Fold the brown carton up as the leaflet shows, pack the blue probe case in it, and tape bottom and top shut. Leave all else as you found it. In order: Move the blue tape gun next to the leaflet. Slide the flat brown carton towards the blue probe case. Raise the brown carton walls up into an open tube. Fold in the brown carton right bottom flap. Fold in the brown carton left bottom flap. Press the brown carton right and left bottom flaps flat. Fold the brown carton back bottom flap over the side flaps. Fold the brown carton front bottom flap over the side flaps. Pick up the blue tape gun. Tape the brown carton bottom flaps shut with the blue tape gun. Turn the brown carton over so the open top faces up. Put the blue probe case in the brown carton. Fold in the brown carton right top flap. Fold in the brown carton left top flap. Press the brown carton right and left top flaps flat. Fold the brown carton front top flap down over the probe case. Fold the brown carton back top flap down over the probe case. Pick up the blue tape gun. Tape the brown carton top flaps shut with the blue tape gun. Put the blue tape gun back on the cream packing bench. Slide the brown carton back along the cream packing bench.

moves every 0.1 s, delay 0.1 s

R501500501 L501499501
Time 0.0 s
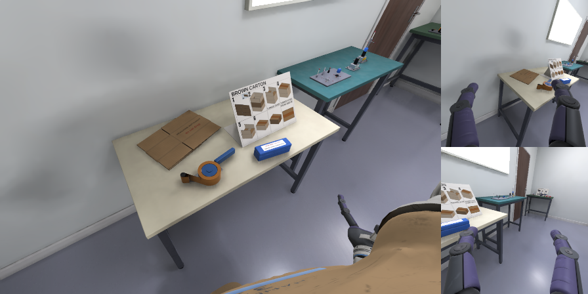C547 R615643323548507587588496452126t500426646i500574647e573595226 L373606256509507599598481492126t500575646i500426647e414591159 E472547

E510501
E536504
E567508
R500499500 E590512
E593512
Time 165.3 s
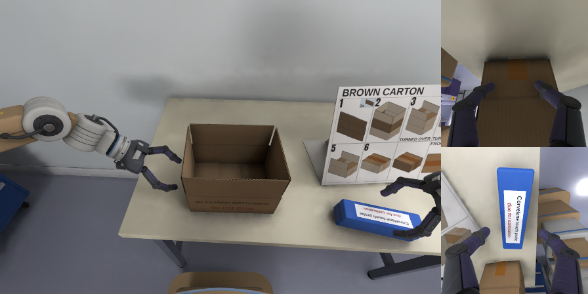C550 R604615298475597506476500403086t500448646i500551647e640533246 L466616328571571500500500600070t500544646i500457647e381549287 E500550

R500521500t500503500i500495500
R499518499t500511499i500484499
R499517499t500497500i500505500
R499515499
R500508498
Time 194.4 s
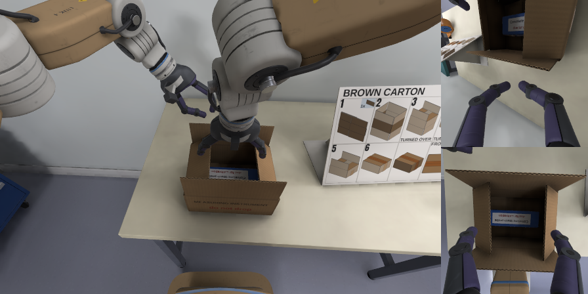C550 R505589324501597525600500496126t500425646i500574646e552497293 L489587361557582502418557495014t500515646i500485646e433525305 E500550

hold
hold
hold
R501499498 L500500496
R502499498
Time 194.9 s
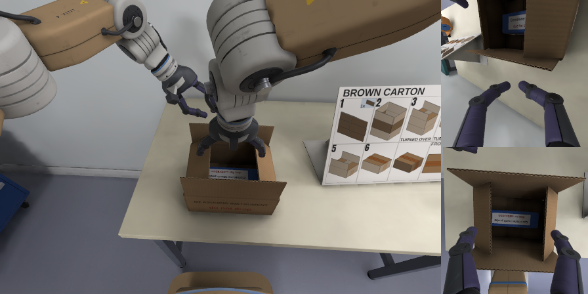C550 R505589324501597525600500497126t500425646i500574646e551496293 L490588361557582503418557495014t500515646i500485646e432526305 E500550

hold
L500499496
R501499499
hold
Rt500489494i500511494
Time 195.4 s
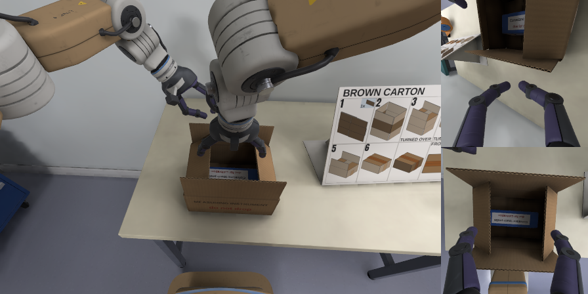C550 R506589324501597525600500497126t500425646i500574646e552496293 L490588361557582503418557495014t500515646i500485646e431526305 E500550

Rt500478485i500523486
Rt500475481i500527483
hold
hold
hold
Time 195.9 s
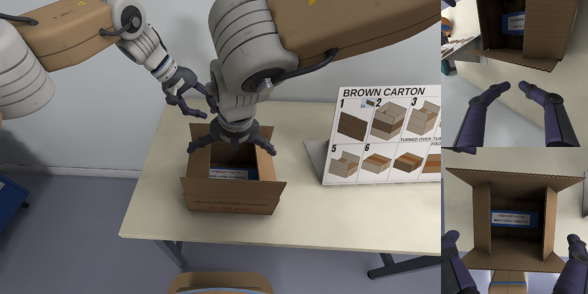C550 R506589324501597525600500496126t500401628i500599631e552496293 L490588361557582503418557495014t500515646i500485646e431526305 E500550

hold
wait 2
R500517498t500502501i500498502
R499535498t500507505i500489508
R497542499t500502502i500496503
R498539499t500508506i500486509
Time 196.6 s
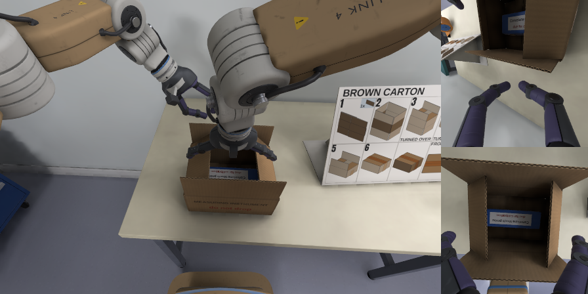C550 R505599324501597525600500496126t500403629i500597633e549504296 L490588361557582503418557495014t500515646i500485646e431526305 E500550

R499533498t500501501i500501499
R499526498t500503502i500496502
R501521498t500503502i500497502e499521507
R502519498i500494504e502520507
R502514498t500506505i500493505
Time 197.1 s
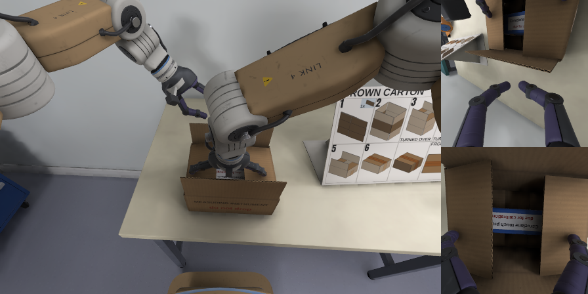C550 R504613324501597526600500496126t500403630i500596633e547513299 L490588361557582503418557495014t500515646i500485646e432526306 E500550

hold
R501508498t500507505i500494504
Rt500507505
L499499497
L499503489
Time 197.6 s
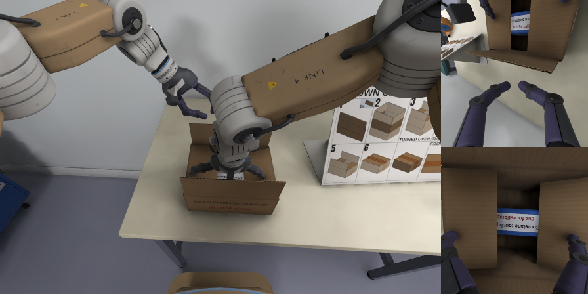C550 R504615325498597526600503496126t500402629i500595633e548515301 L490589361557582503418557496014t500515646i500485646e431526306 E500550

L498507482
L497505482
L498502484
R501508498 L499501487
L500501488
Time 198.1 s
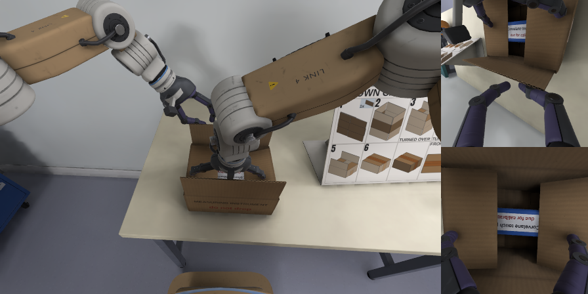C550 R504615325498597526600503496126t500402629i500595633e549515301 L489591354557582503418557496014t500515646i500485646e420531306 E500550

R501509498 L500501488
L500501487
L499502487
R501510498 L499503487t500501500
L500504488t500502501
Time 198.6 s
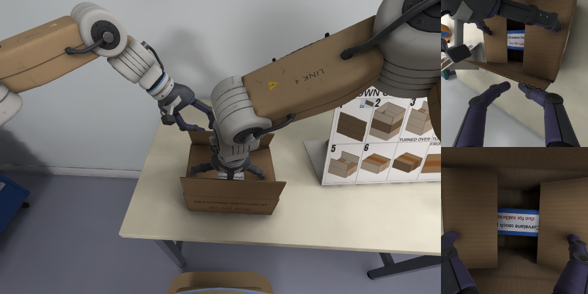C550 R504615325498597526600503496126t500402629i500595633e549515301 L488592349557582503418557496013t500514646i500485646e414534305 E500550

L500506488
L500508487
L500510487t500504501
R501511498 L501515487t500505502
L501520488
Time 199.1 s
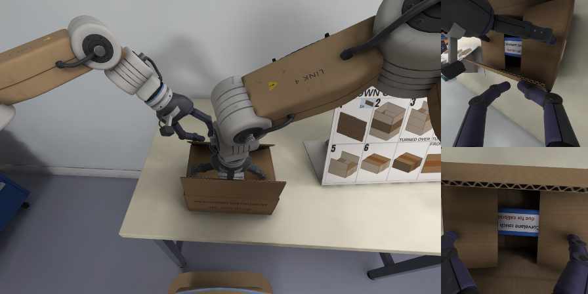C550 R504615325498597526600503496126t500402629i500596633e549516301 L488596343557582503418557496011t500513645i500485646e409538304 E500550

L500525491t500507503
L500526496t500508503
Ri500494504 L500524499t500509503
L500520501t500510504
L500513501t500511504
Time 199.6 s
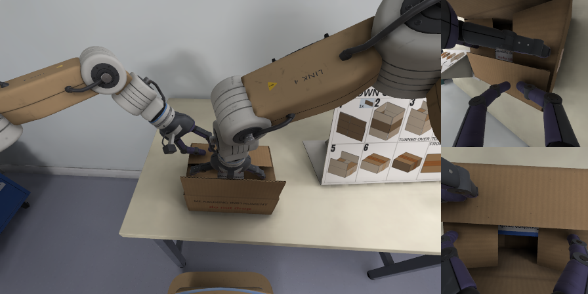C550 R504615325498597526600503496126t500402629i500596633e548516301 L488607340557582503418557496010t500511644i500485646e408545303 E500550

Lt500513505
Lt500516506
Lt500518506
Lt500519507
Lt500521507
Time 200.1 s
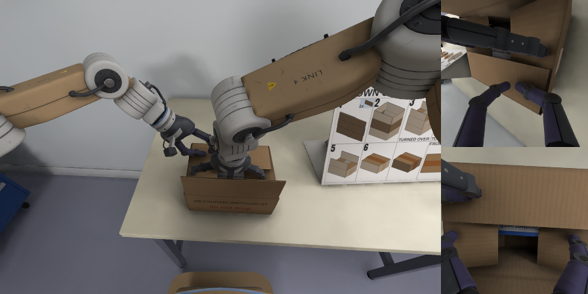C550 R504615326498597526600503496126t500402629i500596633e549516302 L488608341558582503418558496007t500509643i500485646e408546303 E500550

Lt500522507
Lt500523507
Lt500524507
Lt500525507
Lt500526507
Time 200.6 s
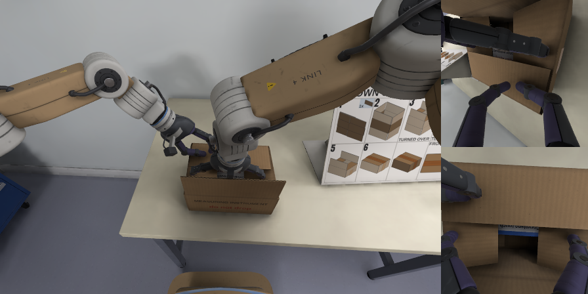C550 R504615326499597526600502496126t500402629i500596633e548516302 L488608341558582503418558496009t500510644i500485646e408546303 E500550

R501507498t500508506i500491506 Lt500527507
R501489498t500514509i500480511
R501468498t500522513i500467515 Lt500527506
R503454496t500521511i500468513 Lt500528506
R506449492t500521510i500468508 Lt500529506
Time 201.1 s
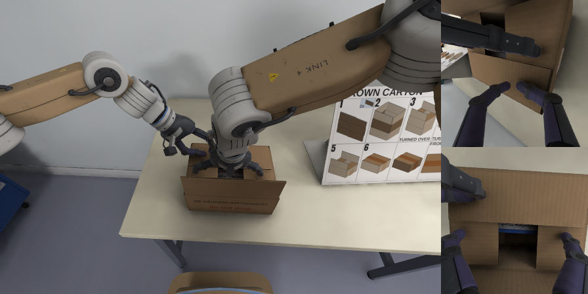C550 R504609325500597525600501496126t500415637i500581642e549512300 L488608340558582503419558496009t500511644i500485646e408546303 E500550

R510453485500501499500t500495500i500508499
R508470487t500495501i500514498
R504490495t500496501
Rt500502502i500506498 Lt500528506
Lt500528507
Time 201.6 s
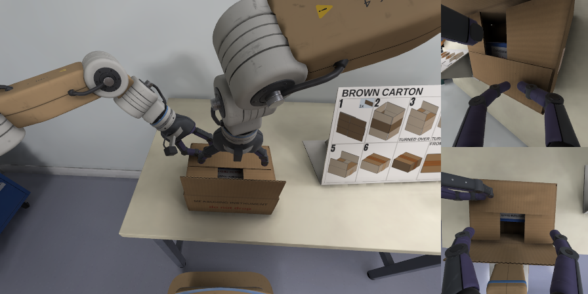C550 R507591320501597526600500496126t500422644i500574647e554499296 L488607341558581503419558496011t500513644i500485646e408546303 E500550

hold
L500499499500500500500
hold
L499503499
Lt500522504
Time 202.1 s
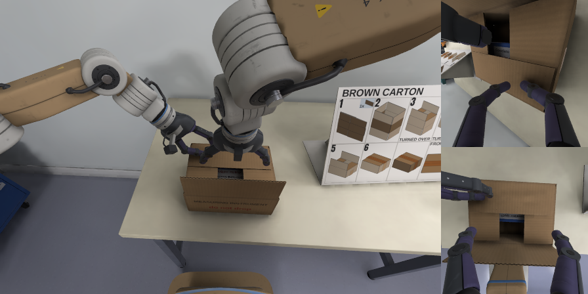C550 R507591320501597525600500496126t500424645i500575646e553499295 L489606340559581503419559496017t500518647i500485646e407545302 E500550

Lt500520503
R501496497 L497508499t500519503
R504489493 L496515501500499502500t500518503
R507483484501501501500 L495519502500499503500t500518503
R508482470502501501500 L496517502t500520505
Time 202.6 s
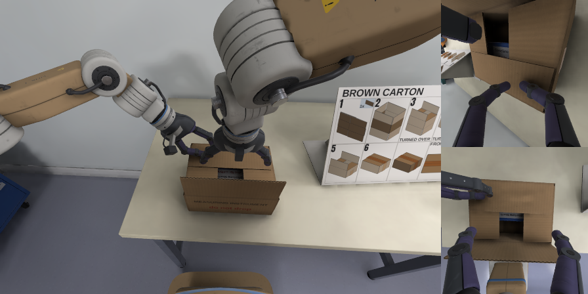C550 R508589319501597526600500496126t500424645i500575646e555498295 L489607340558581503419558496013t500515645i500485646e408546303 E500550

R509487460503500500500
R508498458503500499500 Lt500526508
R505509465503500499500 Lt500527508
R503519488 Lt500529508
R502523507 Lt500530509
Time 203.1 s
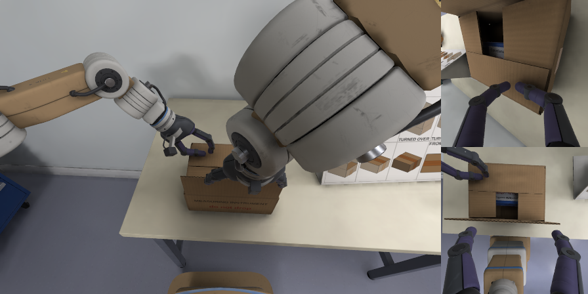C550 R512586302501595532600501495126t500424645i500575646e554492292 L488609341557582503418557496007t500509642i500485646e408546303 E500550

R501515516
R501505516 Lt500531509
R502501514 L500511502t500532509
R502502513 Lt500533508
R502503513 Lt500534508
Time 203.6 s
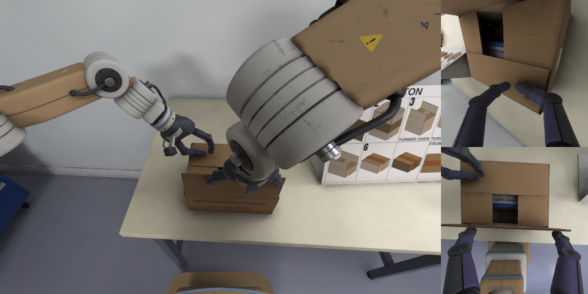C550 R512593308501595531600500495126t500424645i500576646e555498296 L488608341557582503418557496008t500509643i500485646e408546304 E500550

R502504513 Lt500534508
R501505513 Lt500535508
R501507513i500499501
R501510514 Lt500536508
R502514515e498509504 Lt500537508
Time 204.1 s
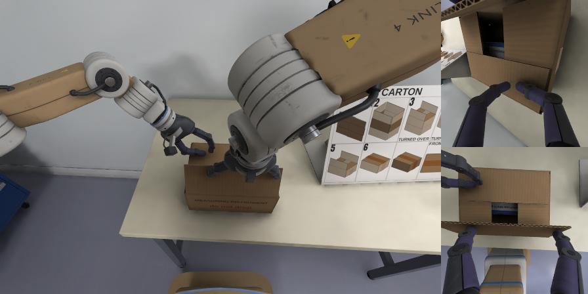C550 R512595314501595531600500495126t500423645i500577645e556500298 L488608342557582503418557496008t500510643i500485646e408546304 E500550

R502520515i500497501
R502524514
R501527509t500503501 Lt500538507
R501525504i500496502
R501515501 Lt500539507
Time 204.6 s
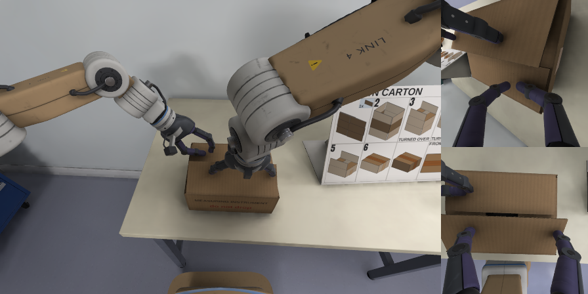C550 R513605321502595531600500495126t500422644i500577645e555508301 L488608341557582503418557496009t500510644i500485646e408546303 E500550

Rt500504501i500495502
hold
Rt500504502 Lt500539507
R500497498t500510502i500488502 L499508501t500548504i500492500
R500483497t500516502i500487502 L499494503t500561499i500480500
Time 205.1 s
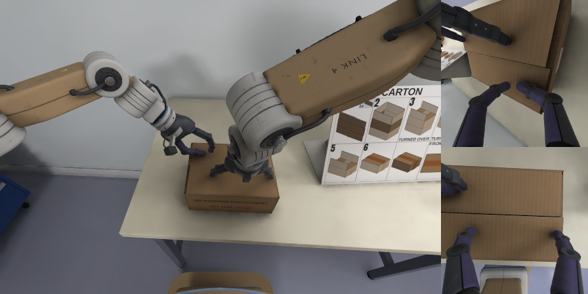C550 R513609321501595532600500495126t500423645i500576645e554510301 L488608341557582503418557496010t500511644i500485647e408546303 E500550

R500468496t500514501i500488501 L498479504t500567495i500469500
R500462494t500510500i500488500 L497471502t500570486i500463500
R499460493t500506500i500489500 L498467501t500553485i500470500
R499460493t500505500i500489500 L501462502t500514496i500481499
R500465494t500504500i500488500 L502464502t500480509
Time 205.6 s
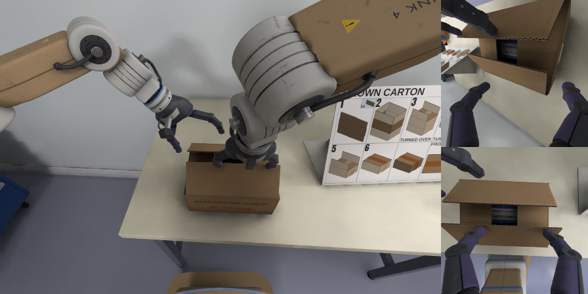C550 R513591319501595532600501495100t500441646i500557647e558499296 L488594342556583503418556495126t500591634i500444647e409538303 E500550

R501479496t500505500i500488500 L501479500t500472511
Rt500507500i500488500 L501493499t500478507
Rt500508500i500488500
Rt500508500i500488500
R501499498t500508500i500495500
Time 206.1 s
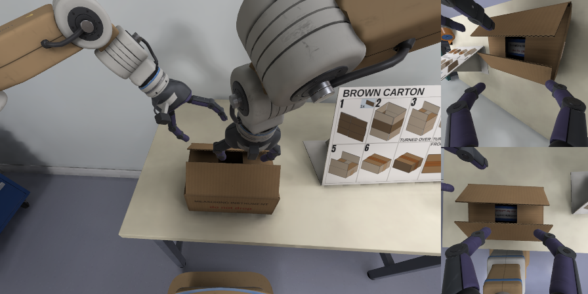C550 R513584318501595531600500495070t500452646i500539647e559494293 L488586343557582503418557495107t500562646i500439646e410533304 E500550

Rt500508500i500495500 Lt500499500
Rt500508500i500497500 L501499499
Rt500510500 L501499500
Rt500506499i500488498
Rt500501500i500499500
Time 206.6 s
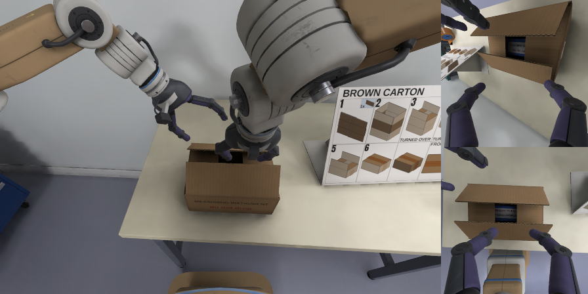C550 R513584318501595531600500495053t500464646i500534647e560494293 L488586344557582503418557495105t500561646i500439646e410533304 E500550

Rt500502500
hold
R501496499t500502500 L501496498
R501490499e501497504 L501490498e504494500
R501482499e502492506 L501482499e505488500
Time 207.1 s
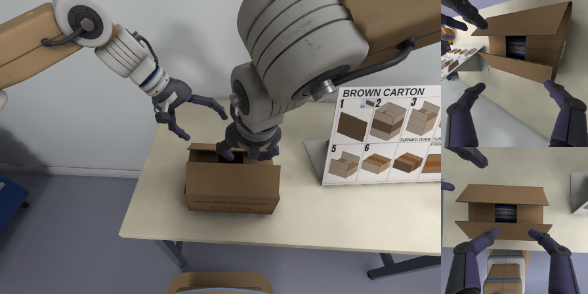C550 R513584318501595531600500495050t500466646i500533647e560494293 L488586343557582503418557495105t500561646i500439646e410533304 E500550

R500476498e502488506 L501475499e506483500
R500473498e503486504 L501473498e506481500
R501475499e502486503 L500475498e505481500
R501478499e501487503 L500478498e504483500
R501480499e501487504 L501480498e504483500
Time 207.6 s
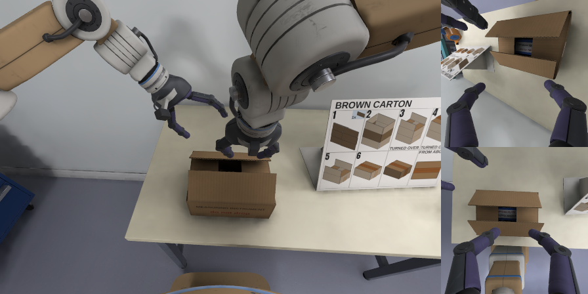C550 R513582318501595531600500495050t500467646i500533647e561498295 L488584344557582503418557495106t500561646i500439646e412535304 E500550

R501479499e501486504 L501479498e505482500
R501478499e500487504 L501478499e505482500
R500482498e500489505 L501481499e504484500
R501489498e500495506 L501489498e504490500
Re500501504 Le503497500
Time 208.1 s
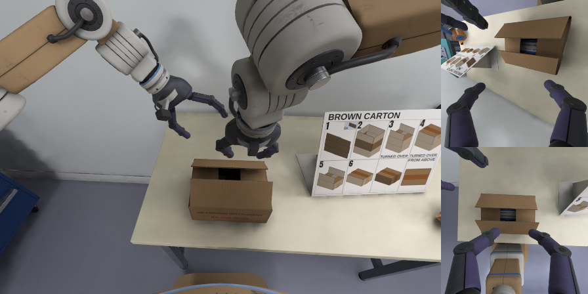C550 R513584319501595531600500495050t500467646i500533647e561502298 L488586345557582503418557496106t500561646i500439646e414538305 E500550

hold
hold
hold
L500498498
R511501498501506501500e506496499 L502500495499498499500
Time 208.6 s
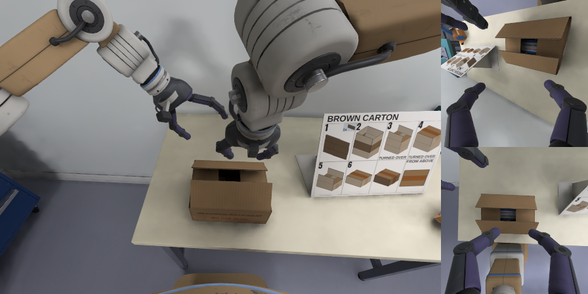C550 R513584319501595531600500495050t500467646i500533647e561503299 L488586345557582503418557495106t500561646i500439646e414538305 E500550

R533506498502517502500e519486495 L507503488497495498500e494507498
R552509496503525503500e526478490 L511506481496493496500e489510498
R558510495503527503500e526476486 L513507479495493496500e489511496
R558510494503528503500e525482488 L513507479494493496500e491510496
R557509495503528503500e528495494 L512507480495493495500e492509496
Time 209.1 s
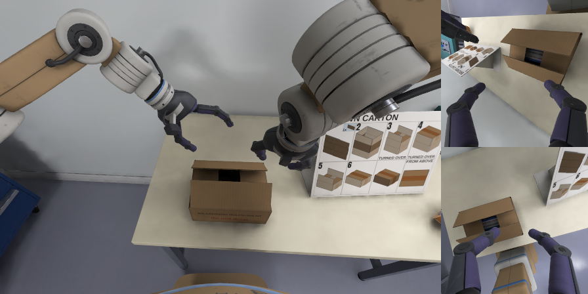C550 R535589318509594534591506459050t500466646i500533647e570494295 L493590338560580504422560483106t500561646i500439646e409542303 E500550

R556510496503528502500e532504499 L511508480495493495500e492511496
R557511496503528502500e534510499 L512508480495493495500e495514496
R557510496504528502500e536512498 L512507480495493496500
R557510496507527502500e535511496 L512506480495493496500
R556510495509526502500e534512494 L511507480495493495500
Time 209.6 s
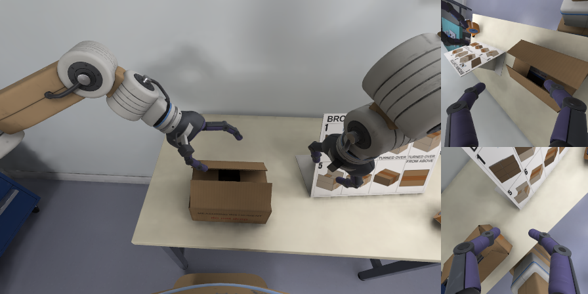C550 R566595316521592532558515420050t500466646i500533647e589496292 L499594328566575505430563467106t500561646i500439646e405549301 E500550

R556510495509527503500e536514491 L511508479494492495500
R556510496509527503500e537516488 L511508480494493495500
R555510496509526502500e536517486 L512507481495494495500
R555510496509526502500e537519482 L511507481494494496500
R556510496509527502500e540524477 L511507480494494496500
